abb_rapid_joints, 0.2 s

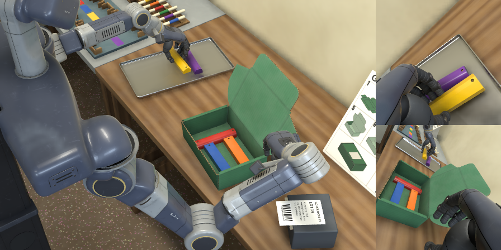R joints 29 42 -1 86 62 -116 -62, 492 -247 184, 10 24 -97, 36 90 26, 39, tips 15 20 124, 21 74 125, 4 74 126, -13 75 122, -27 77 110. L joints 61 59 -73 66 60 -52 -8, 608 398 48, 4 0 -100, -99 11 -4, 25, tips 15 -28 124, 21 -68 125, 4 -68 125, -12 -68 121, -27 -66 109. Torso joints 595. Base. Camera -173 -942 1259, 37 61 -70, 84 -54 -3
T_ROB_R: MoveAbsJ [29.2,41.7,-1.5,85.7,61.6,-115.6,-61.9], vmax, fine, tool0;
T_ROB_R: g_MoveTo 39.5;
T_ROB_R: Set_thumb [14.9,19.6,123.9];
T_ROB_R: Set_index [21.4,73.9,125.1];
T_ROB_R: Set_middle [3.6,74.4,125.6];
T_ROB_R: Set_ring [-12.8,74.8,121.5];
T_ROB_R: Set_little [-27.3,76.8,109.5];
T_ROB_L: MoveAbsJ [60.9,58.8,-72.8,66.0,59.8,-52.3,-8.2], vmax, fine, tool0;
T_ROB_L: g_MoveTo 24.8;
T_ROB_L: Set_thumb [15.4,-28.3,123.6];
T_ROB_L: Set_index [21.0,-67.8,125.3];
T_ROB_L: Set_middle [4.3,-68.4,125.0];
T_ROB_L: Set_ring [-12.2,-68.4,121.3];
T_ROB_L: Set_little [-27.0,-65.7,109.0];
Set_torso [594.9];
Set_base [0.0,0.0,0.0];

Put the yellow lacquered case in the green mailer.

T_ROB_R: g_MoveTo 39.4;
T_ROB_R: Set_thumb [15.0,19.4,124.0];
T_ROB_R: Set_index [21.4,73.5,125.5];
T_ROB_R: Set_middle [3.6,74.5,125.6];
T_ROB_L: MoveAbsJ [60.9,58.9,-72.7,66.1,59.9,-52.5,-8.1], vmax, fine, tool0;
T_ROB_L: g_MoveTo 10.0;
T_ROB_L: Set_thumb [16.5,-48.1,117.5];
T_ROB_L: Set_index [20.2,-56.2,121.9];
T_ROB_L: Set_middle [4.4,-63.0,123.5];
T_ROB_L: Set_ring [-12.5,-66.4,121.0];
T_ROB_L: Set_little [-27.0,-66.0,109.0];
Set_base [0.1,0.1,0.0];
